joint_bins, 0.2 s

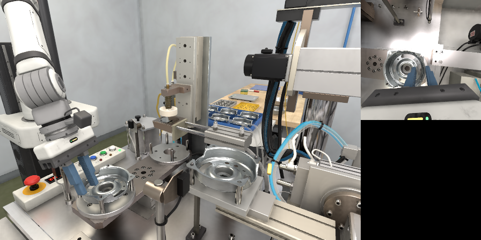R joints 21 38 98 22 30 -49, 654 -182 1022, 32 8 -95, 19 -98 -1, 24. Torso joints 612. Camera 1045 -386 1316, -53 78 -34, 83 56 0

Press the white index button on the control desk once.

124 111 142 126 137 134 55 128
